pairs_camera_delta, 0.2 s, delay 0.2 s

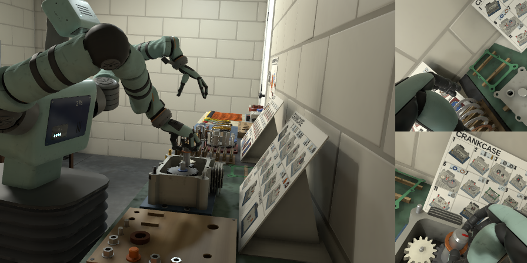R -31 61 1049, 15 86 48, 92 6 -40, 16, tips 14 19 91, 14 58 92, 5 37 55. L -23 -140 1349, -6 98 18, -99 -8 11, 81, tips 13 10 103, 18 -89 104, 3 -90 105. Camera 1241, 6 -98 -18

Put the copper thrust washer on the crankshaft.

R: position x=-1 y=+22 z=+5 rotation rx=+5.4 ry=+0.3 rz=-2.3 grip=-15 thumb thumb_x=+0 thumb_y=+3 thumb_z=-1 index index_x=+0 index_y=-4 index_z=-2 middle middle_x=+0 middle_y=+0 middle_z=+0 | L: position x=+0 y=+0 z=+0 rotation rx=+0.1 ry=+0.0 rz=+0.0
